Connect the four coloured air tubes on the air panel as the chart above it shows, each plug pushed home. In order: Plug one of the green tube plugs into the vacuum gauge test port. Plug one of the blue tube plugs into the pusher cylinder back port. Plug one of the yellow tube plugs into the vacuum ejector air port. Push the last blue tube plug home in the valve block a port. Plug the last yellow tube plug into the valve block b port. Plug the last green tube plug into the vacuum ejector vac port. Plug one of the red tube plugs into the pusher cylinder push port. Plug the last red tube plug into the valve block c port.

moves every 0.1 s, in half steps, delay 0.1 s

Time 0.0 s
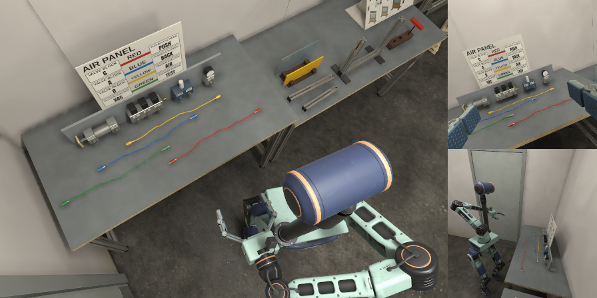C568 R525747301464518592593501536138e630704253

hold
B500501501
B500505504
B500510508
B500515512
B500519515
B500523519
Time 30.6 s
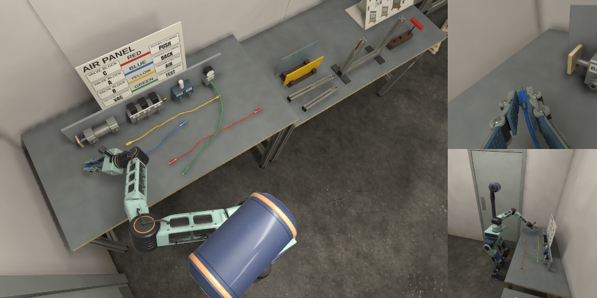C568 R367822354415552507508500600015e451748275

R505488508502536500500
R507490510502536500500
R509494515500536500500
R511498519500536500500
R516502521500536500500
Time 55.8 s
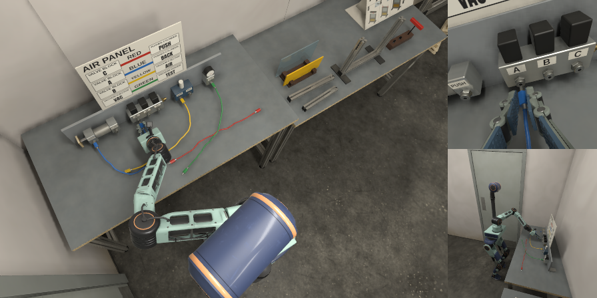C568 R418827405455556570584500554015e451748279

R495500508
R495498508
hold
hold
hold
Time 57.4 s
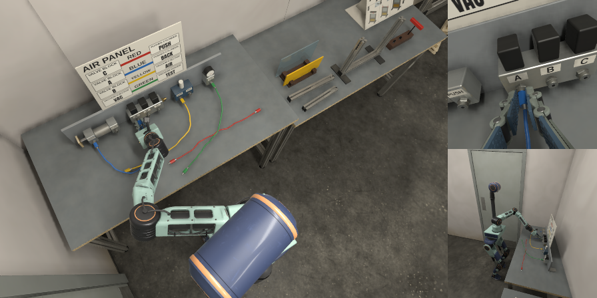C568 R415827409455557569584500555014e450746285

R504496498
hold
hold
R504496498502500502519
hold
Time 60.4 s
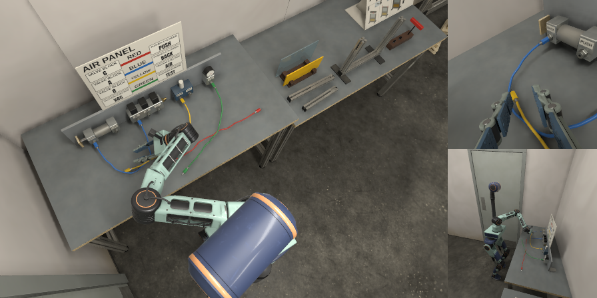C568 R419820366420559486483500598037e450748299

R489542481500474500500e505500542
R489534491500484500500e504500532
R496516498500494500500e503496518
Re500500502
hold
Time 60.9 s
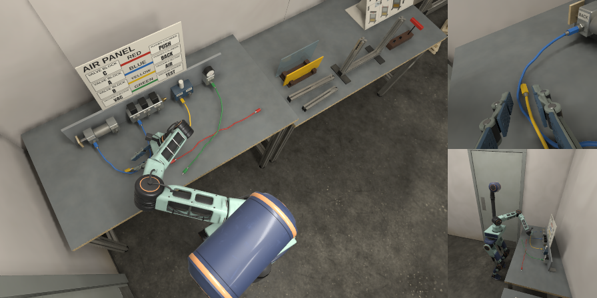C568 R417829362424558470464500593037e451747308

hold
hold
R488508501500496500490e505492518
R476518504500492500500e506492526
R472524506500490500500e504504526
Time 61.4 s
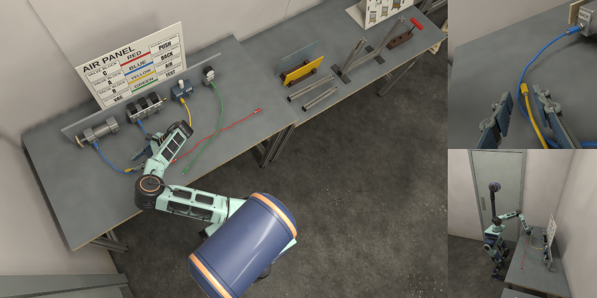C568 R416829362425558470462500593036e451747309

R476528504500492500500
R482526501500494500500
R488520501
R496514498
R498510498
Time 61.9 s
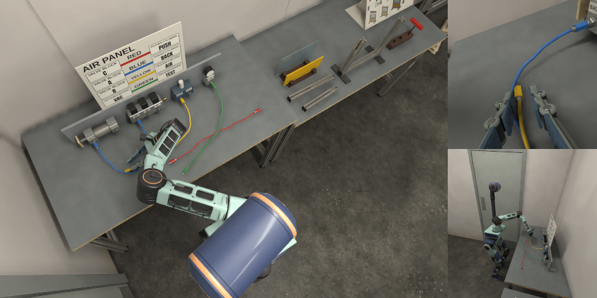C568 R410836363427558464456500590027e452750314

R500508500
R500506502
R498506506
R497506508
R497504510500502500500
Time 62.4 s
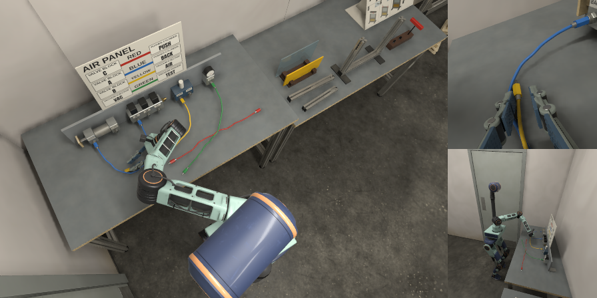C568 R410838363427558465456500590027e452752315

R495502510500504500500
R497500508500506500500
R496500504500506500500
R498500496500506500500
R499500490
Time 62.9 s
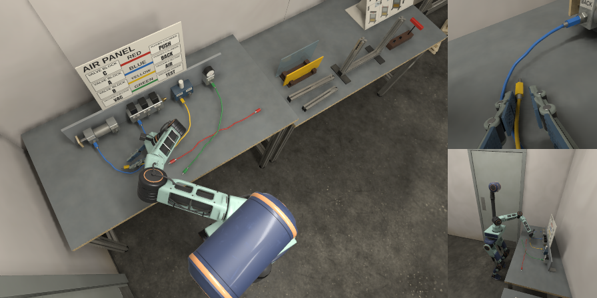C568 R409839365426558467460500592027e452752315

R501500492502504498500
hold
R500500500500500500500
hold
R498500498
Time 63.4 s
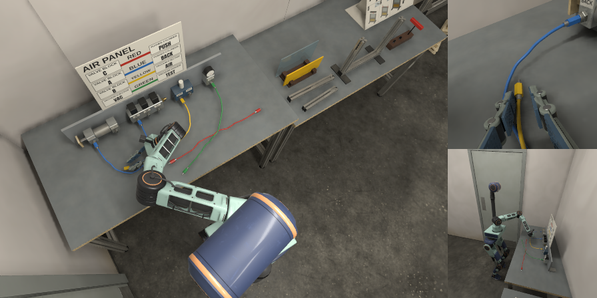C568 R409839364425559470462500593027e451751313

R491498493500508500500
R485500487500516500500
R483502485500516500500
R485504485500512500500
R489504491
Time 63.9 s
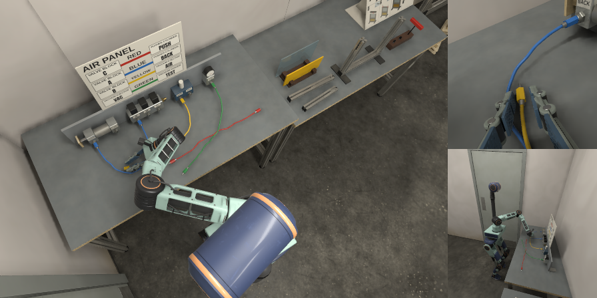C568 R406839361423559476470500595027e451748308

R494504496
hold
hold
R498502500500500500474
hold
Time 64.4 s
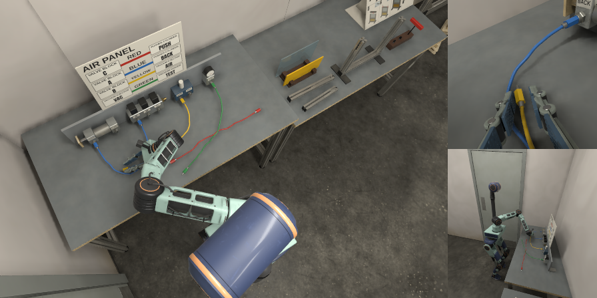C568 R405839360422559478473500596027e450747306

hold
hold
hold
hold
hold
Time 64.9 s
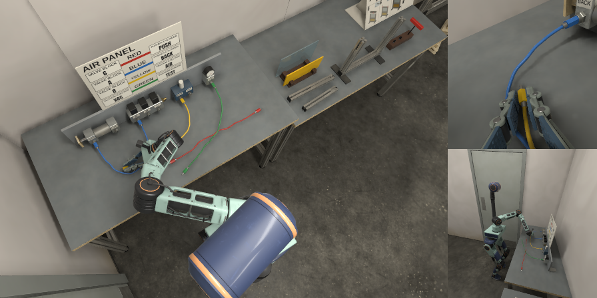C568 R404839360422559478473500596015e450748306

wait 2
R502482500500506500500
R502462504500512500500
R507446512500518500500e506454470
R514444521500524500500e508454467
R522452535500532500500
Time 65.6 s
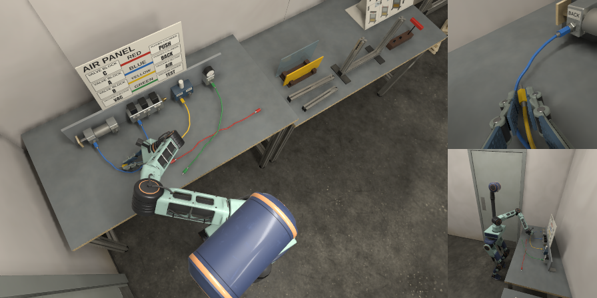C568 R405832361420558485481500598015e451741302

R529464544500534502500
R531472548500536502500
R534478550502536502500
R534482550502536502500
R536484550500536502500
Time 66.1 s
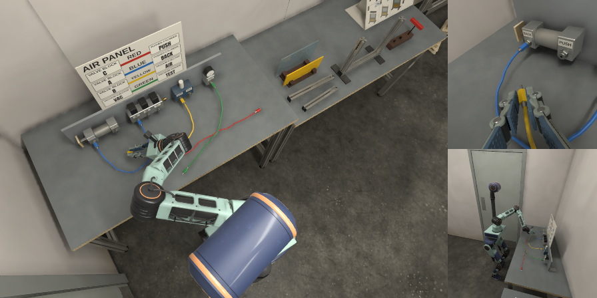C568 R413822373419557511513500599015e454731298

R535488548500538500500
R533490548502538500500e502492478
R534494550502536502500
R536500550502536502500
R538504549502538500500
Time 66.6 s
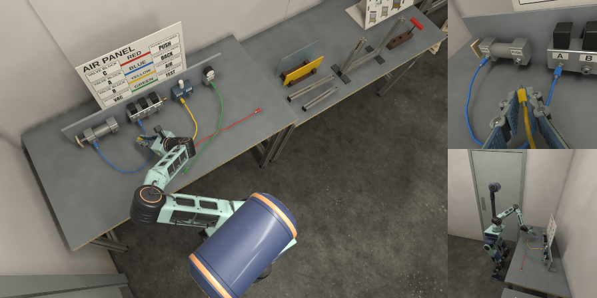C568 R423819386426555538546501589015e455728294

R535504548502538500500
R532508550502536500500
R528514552502536500500
R515520549502532500500
R503524544502528500500
